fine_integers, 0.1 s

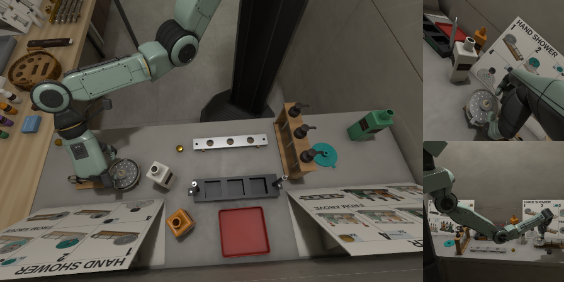R 736 -87 886, -1 0 -100, 64 77 -1, 29, tips 22 23 129, 22 89 130, 8 52 90, -13 48 80. Base. Camera 676 273 1468, -30 -24 -92, -57 82 -3
73565,-8651,88554,-10718,-29495,94,2859,2154,2302,12869,2193,8908,13006,791,5234,8994,-1331,4825,7964,0,0,0

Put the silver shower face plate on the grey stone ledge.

73838,-7616,87333,-10024,-29773,10,2799,2267,2352,12838,2157,8983,13043,833,5274,8959,-1333,4803,7985,-9,0,-2
